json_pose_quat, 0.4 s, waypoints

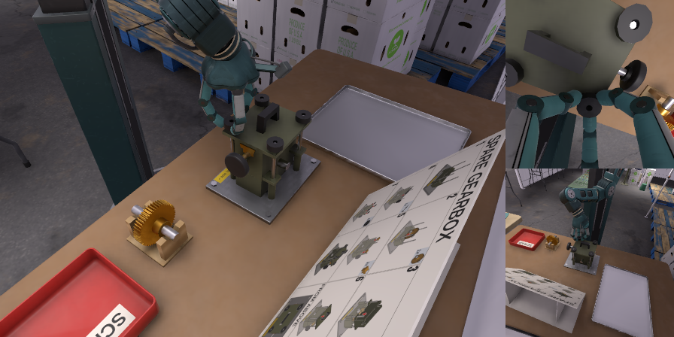R 189 -360 164, 0 0 -100, -79 -62 0, 23, tips 0 -20 150, 16 9 151, -18 10 151. Base. Camera 120 -893 571, 14 69 -70, 98 -19 1
{"arm": {"position": [0.189, -0.360, 0.164], "rotation": [0.000, -0.899, 0.437, -0.001], "gripper": 0.023, "thumb": [0.000, -0.020, 0.150], "index": [0.016, 0.009, 0.151], "middle": [-0.018, 0.010, 0.151]}, "base": [0.000, 0.000, 0.000]}

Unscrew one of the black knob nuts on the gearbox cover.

{"arm": {"position": [0.187, -0.357, 0.168], "rotation": [0.001, -0.898, 0.440, 0.001], "gripper": 0.026, "thumb": [0.000, -0.022, 0.150], "index": [0.017, 0.009, 0.151], "middle": [-0.020, 0.012, 0.151]}}
